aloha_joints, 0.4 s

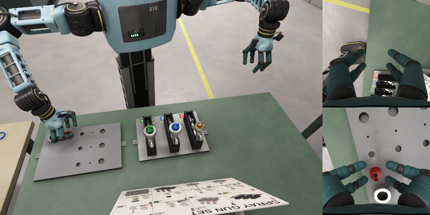R joints 85 113 -116 120 -87 53 -154, 282 -413 30, 13 28 -95, 91 -42 0, 35, tips 19 -26 110, 19 25 109, -19 25 110, -19 -25 110. L joints 63 95 -56 121 -86 90 21, 380 399 216, 9 -1 -100, 99 -9 9, 49, tips 19 33 131, 19 -33 131, -19 -33 131, -19 33 131. Torso joints 769. Base. Camera 830 -237 715, -59 26 -77, 40 92 1
[1.091, 1.663, -0.969, 2.104, -1.499, 1.570, 0.366, 0.44, 0.019, 0.033, 0.131, 0.019, -0.033, 0.131, -0.019, -0.033, 0.131, -0.019, 0.033, 0.131, 1.475, 1.968, -2.028, 2.102, -1.515, 0.925, -2.686, 0.31, 0.019, -0.026, 0.110, 0.019, 0.025, 0.109, -0.019, 0.025, 0.110, -0.019, -0.025, 0.110, 0.769, 0.000, 0.000, 0.000]

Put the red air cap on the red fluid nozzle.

[1.091, 1.662, -0.969, 2.104, -1.499, 1.570, 0.366, 0.44, 0.019, 0.033, 0.131, 0.019, -0.034, 0.131, -0.019, -0.033, 0.131, -0.019, 0.033, 0.131, 1.474, 1.965, -2.029, 2.107, -1.520, 0.922, -2.678, 0.31, 0.019, -0.026, 0.110, 0.019, 0.025, 0.109, -0.019, 0.026, 0.110, -0.019, -0.026, 0.110, 0.769, 0.000, 0.000, 0.000]
